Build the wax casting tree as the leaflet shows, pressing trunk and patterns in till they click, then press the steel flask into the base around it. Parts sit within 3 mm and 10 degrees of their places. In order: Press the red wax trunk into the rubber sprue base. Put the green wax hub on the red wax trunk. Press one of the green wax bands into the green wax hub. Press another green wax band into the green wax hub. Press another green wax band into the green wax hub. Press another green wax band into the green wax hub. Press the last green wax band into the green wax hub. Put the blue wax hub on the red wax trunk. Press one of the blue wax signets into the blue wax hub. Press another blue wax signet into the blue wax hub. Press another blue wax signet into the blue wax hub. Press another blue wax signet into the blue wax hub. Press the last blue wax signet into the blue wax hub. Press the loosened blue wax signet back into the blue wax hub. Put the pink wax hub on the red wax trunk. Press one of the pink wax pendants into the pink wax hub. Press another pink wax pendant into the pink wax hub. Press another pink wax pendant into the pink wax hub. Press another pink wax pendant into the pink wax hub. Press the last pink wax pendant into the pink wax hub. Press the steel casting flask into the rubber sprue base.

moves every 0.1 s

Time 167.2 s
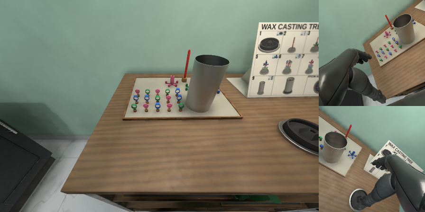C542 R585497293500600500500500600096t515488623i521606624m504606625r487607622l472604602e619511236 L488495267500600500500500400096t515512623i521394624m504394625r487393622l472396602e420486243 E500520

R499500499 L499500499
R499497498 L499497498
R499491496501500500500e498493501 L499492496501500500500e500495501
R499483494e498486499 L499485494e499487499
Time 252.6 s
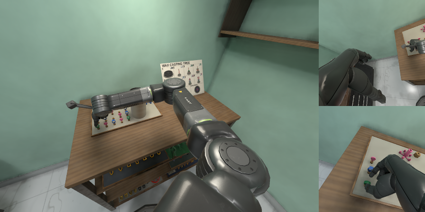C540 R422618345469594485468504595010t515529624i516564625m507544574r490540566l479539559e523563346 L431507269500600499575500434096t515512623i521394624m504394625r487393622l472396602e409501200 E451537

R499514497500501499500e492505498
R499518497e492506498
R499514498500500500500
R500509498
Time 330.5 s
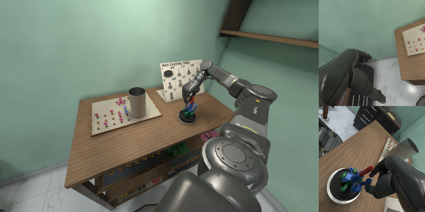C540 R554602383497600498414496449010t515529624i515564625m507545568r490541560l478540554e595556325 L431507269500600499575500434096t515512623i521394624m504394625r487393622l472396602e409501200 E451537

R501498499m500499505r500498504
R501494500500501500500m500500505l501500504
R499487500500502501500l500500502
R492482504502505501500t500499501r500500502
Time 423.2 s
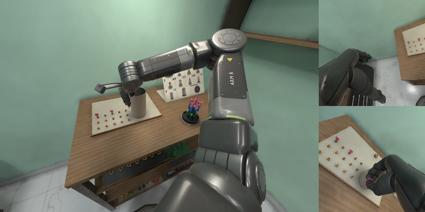C540 R470587353507600506448499585001t515538624i523554625m507554625r490543556l478542551e554519336 L431507269500600499575499434096t515512623i521394624m504394625r487393622l472396602e410500199 E451537

R557477503500495500500
R558481509500495499500e564546493
R558485513500495499500e557560492
R558489516500495499500
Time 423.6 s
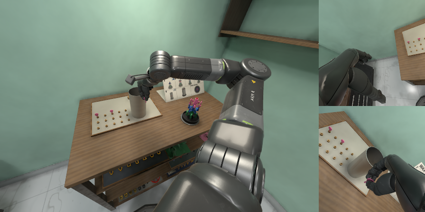C540 R491580357506600507442498581001t515538624i523554625m507554625r490543556l478542551e581537333 L431507269500600499575499434096t515512623i521394624m504394625r487393622l472396602e410500199 E451537

R557491518501494499500
R557493520501494499500
R557495521501495499500
R558497522500495499500
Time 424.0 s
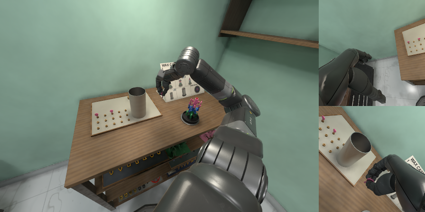C540 R510577364505600508437497577001t515538624i523554625m507554625r490543556l478542551e591569327 L431507269500600499575499434096t515512623i521394624m504394625r487393622l472396602e409500199 E451537

R558499523500495499500e502544485
R557500523500495499500
R558501523501495499500
R558501522501494499500
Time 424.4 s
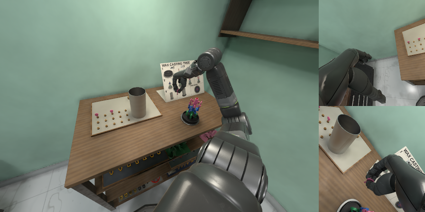C540 R535577375504599509431496572001t515538624i523554625m507554625r490543556l478542551e592586321 L431507269500600499575500434096t515512623i521394624m504394625r487393622l472396602e409500199 E451537

R559502520501494499500
R558503518501495499500e504507492
R560505513501496500500e512501487
R557508506500497500500e518497482
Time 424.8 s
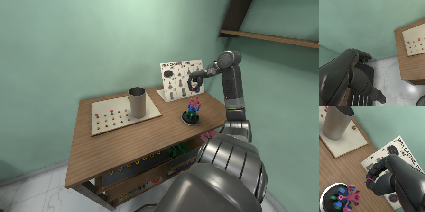C540 R558579381503599510426495567001t515538624i523554625m507554625r490543556l478542551e593591317 L431507269500600499575499434096t515512623i521394624m504394625r487393622l472396602e409500199 E451537

R547514496500498499500e517502479
R533520490e515506477
R517523490e509511480
R507522494e504510486
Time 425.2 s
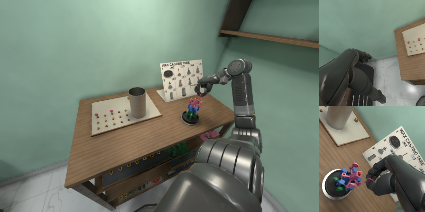C540 R569586379504599510425496566001t515538624i523554625m507554625r490543556l478542551e599594308 L431507269500600499575500434096t515512623i521394624m504394625r487393622l472396602e409500199 E451537

R501514497e500508493
R500506498e500502498
Rt501509497m499494497
hold
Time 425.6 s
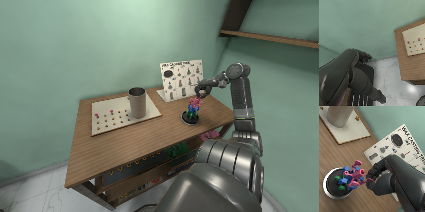C540 R569589379504599510425496566001t515538624i523554625m506553625r490543556l478542551e599596306 L431507269500600499575500434096t515512623i521394624m504394625r487393622l472396602e409500199 E451537

hold
R500501499500498501500
R500503499499497502500
R500506499
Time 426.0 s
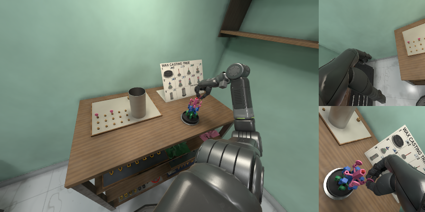C540 R569590379503599510424496565001t515538624i523554625m506553625r490543556l478542551e599596306 L431507269500600499575500434096t515512623i521394624m504394625r487393622l472396602e409500199 E451537

R500508498
R500509498
R500508498
R500505498
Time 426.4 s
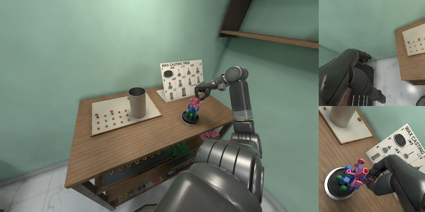C540 R569593379502600509424495564001t515538624i523554625m506553625r490543556l478542551e599598305 L431507269500600499575500434096t515512623i521394624m504394625r487393622l472396602e409500199 E451537

hold
R501500499
R501497499
hold
hold
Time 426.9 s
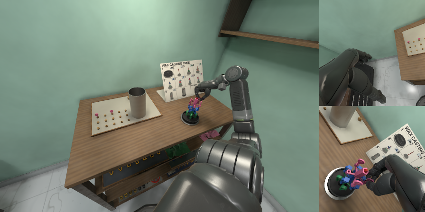C540 R569593379502600509424496564001t515538624i523554625m506553625r490543556l478542551e599598305 L431507269500600499575500434096t515512623i521394624m504394625r487393622l472396602e409500199 E451537

hold
Rt500505499i500498499m500498499
Rt501500500i500499500m500499500
Rt500499500i500501500m500501500
Rt500498500i500502500m500502500
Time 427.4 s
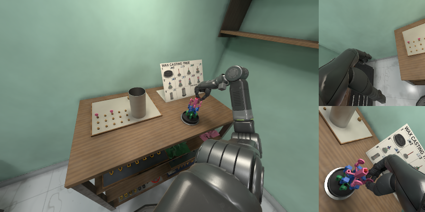C540 R569593379502600509424495564004t516536624i523555626m506554625r490543556l478542551e599598305 L431507269500600499575500434096t515512623i521394624m504394625r487393622l472396602e409500199 E451537

Rt500498500i500502500m500503500
Ri500502500
Rt500499500i500503500m500503500r500498502l500499502
Ri500503500m500503500r500499504l501498503
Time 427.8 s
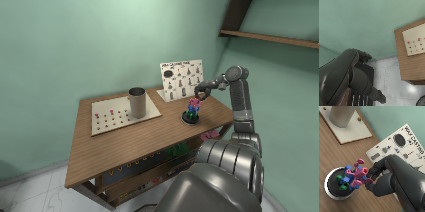C540 R569593379502600509424495564009t515534624i523558625m506558625r490542557l478541552e599598305 L431507269500600499575500434096t515512623i521394624m504394625r487393622l472396602e409500199 E451537

Rr500498507l501498506
Rl500500504
Rr500500503l500500502
Rr500500502l500500502
Rr500499503
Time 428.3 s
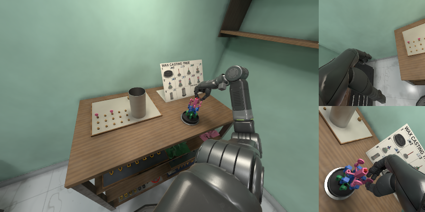C540 R569593379502600509424495564010t515534624i523560625m506559625r490541563l478540557e599598305 L431507269500600499575500434096t515512623i521394624m504394625r487393622l472396602e409500199 E451537

hold
Rl501500501e505493499
Re510489495
Rl500499501e513485494
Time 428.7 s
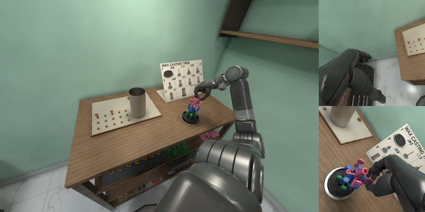C540 R569593379502600509424496564010t515534624i523560625m506559625r490540566l479540559e600596304 L431507269500600499575500434096t515512623i521394624m504394625r487393622l472396602e409500199 E451537

Rl500499501
hold
hold
R500491498
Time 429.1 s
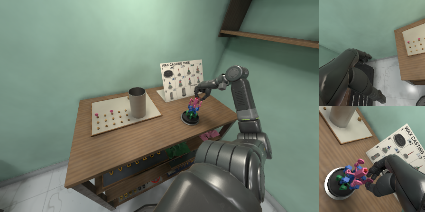C540 R569592379502600509424496564010t515534624i523560625m506559625r490540566l479539560e603594302 L431507269500600499575500434096t515512623i521394624m504394625r487393622l472396602e409500199 E451537

R499483498
R494477500499501501500
R487477500498502501500t500497500i500503500m500503500
R474479497498503501500t500496500i500504500m500504500
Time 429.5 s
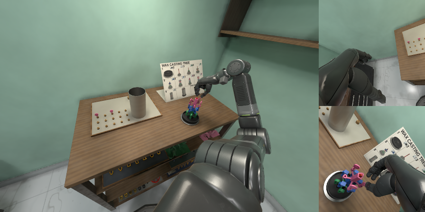C540 R567585379501600508425496565012t515534624i523560625m506560625r490540566l479539560e602590306 L431507269500600499575500434096t515512623i521394624m504394625r487393622l472396602e409500199 E451537

R462483492498504501500
R453489485498504502500e499488510
R449495479497504503500
R448501475497504503500
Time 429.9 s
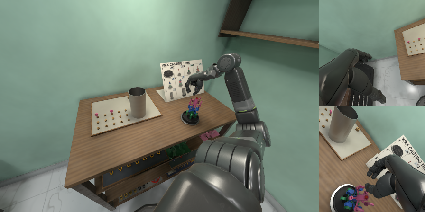C540 R550580374500600505428496570018t515530624i523563626m506563625r490540566l479539560e602586310 L431507269500600499575499434096t515512623i521394624m504394625r487393622l472396602e409500199 E451537

R447503474497505503500
R448506474497505503500
R448508474497505503500
R448509475497505503500e496479515
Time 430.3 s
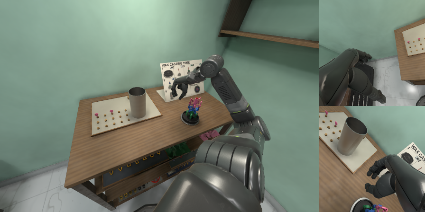C540 R532582366497600501433497574018t515530624i523563626m506563625r490540566l479539560e600583313 L431507269500600499575500434096t515512623i521394624m504394625r487393622l472396602e409500199 E451537

R448510477497505503500e495473518
R447511478497505504500
R447512480497504504500
R446512482497504504500
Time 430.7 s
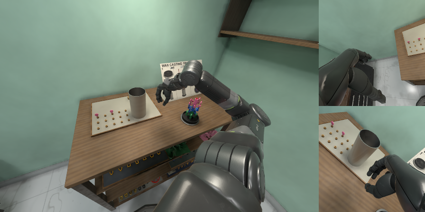C540 R511587358493600498438498578018t515530624i523564626m506563625r490540566l479539560e597573321 L431507269500600499575500434096t515512623i521394624m504394625r487393622l472396602e409500199 E451537

R450511484497504503500
R466508489
hold
R499500498500501501500
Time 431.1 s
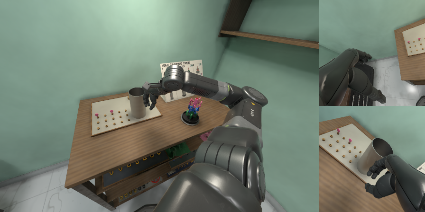C540 R494591352491599495441499581018t515530624i523564626m506563625r490540566l479539560e592560328 L431507269500600499575499434096t515512623i521394624m504394625r487393622l472396602e409500199 E451537

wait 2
R500499499
hold
R500499499
hold
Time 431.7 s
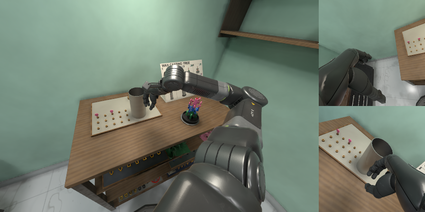C540 R494591352490599494442499581018t515530624i523564626m506563625r490540566l479539560e592560328 L431507269500600499575500434096t515512623i521394624m504394625r487393622l472396602e409500199 E451537

Re496500502
hold
Re496504503 Le499504504
hold
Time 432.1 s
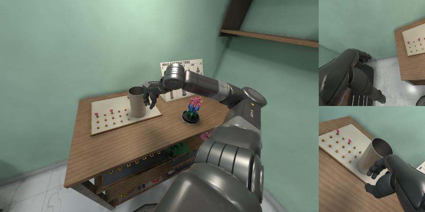C540 R494589352490599494442499581018t515530624i523564626m506563625r490540566l479539560e592561328 L431506269500600499575500434096t515512623i521394624m504394625r487393622l472396602e410500199 E451537

Re495503502
hold
Re496505503
Re494510504
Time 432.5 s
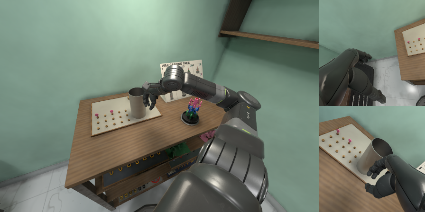C540 R494591353490599494442499581018t515530624i523564626m506563625r490540566l479539560e590566329 L431507269500600499575500434096t515512623i521394624m504394625r487393622l472396602e409500200 E451537

Re492516504
R502500499e492518503
Re488523503
R497502497e484523506
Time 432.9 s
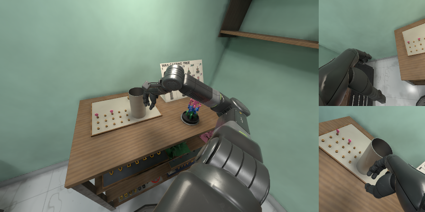C540 R494590353490599494442498581018t515530624i523564626m506563625r490540566l479539560e586575330 L431507269500600499575500434096t515512623i521394624m504394625r487393622l472396602e409500200 E451537

R485503495500501501500e479513511
R473506493500502501500e470508516
R461508492499503502500e455514520
R452509492498504502500
